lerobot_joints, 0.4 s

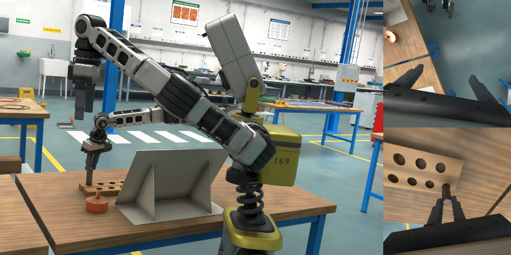R joints 84 47 -96 61 -98 72 -127, 579 -404 104, 17 -12 -98, 59 81 0, 22. L joints 122 31 -92 61 -72 115 -147, 503 234 447, 0 0 -100, 0 100 0, 110. Torso joints 486. Base. Camera 302 1314 637, -7 -98 -18, -99 5 12
{"right_j1.pos": 83.9, "right_j2.pos": 47.3, "right_j3.pos": -95.9, "right_j4.pos": 61.2, "right_j5.pos": -98.4, "right_j6.pos": 71.5, "right_j7.pos": -127.3, "right_grip.pos": 20, "left_j1.pos": 121.8, "left_j2.pos": 31.1, "left_j3.pos": -92.5, "left_j4.pos": 60.8, "left_j5.pos": -72.1, "left_j6.pos": 115.1, "left_j7.pos": -146.9, "left_grip.pos": 100, "t1.pos": 485.6, "forward.pos": 0.0, "left.pos": 0.0, "turn_left.pos": 0.0}

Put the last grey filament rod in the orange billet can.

{"right_j1.pos": 92.6, "right_j2.pos": 57.5, "right_j3.pos": -98.2, "right_j4.pos": 72.6, "right_j5.pos": -96.8, "right_j6.pos": 77.7, "right_j7.pos": -125.4, "right_grip.pos": 0, "left_j1.pos": 122.0, "left_j2.pos": 30.9, "left_j3.pos": -92.5, "left_j4.pos": 60.4, "left_j5.pos": -72.1, "left_j6.pos": 115.4, "left_j7.pos": -147.0, "left_grip.pos": 100, "t1.pos": 483.5, "forward.pos": 0.0, "left.pos": 0.0, "turn_left.pos": 0.0}
